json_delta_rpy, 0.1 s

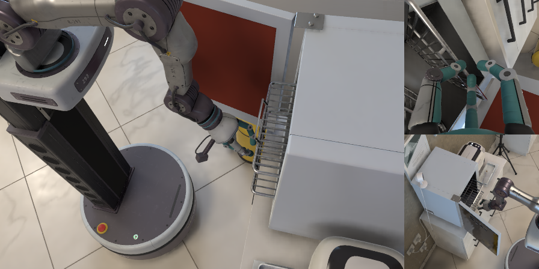R 513 -20 148, 64 -3 -77, -38 85 -35, 20, tips 0 -17 123, 14 8 123, -15 9 123. Camera 577 -410 890, -22 47 -86, 96 25 -10

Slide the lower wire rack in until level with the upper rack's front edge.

{"arm": {"position": {"x": -16.2, "y": -0.2, "z": 0.8}, "grip": 0.60, "thumb": {"thumb_x": 0.0, "thumb_y": -10.1, "thumb_z": 0.6}, "index": {"index_x": 10.2, "index_y": 5.7, "index_z": -0.3}, "middle": {"middle_x": -9.5, "middle_y": 5.6, "middle_z": 0.1}}}
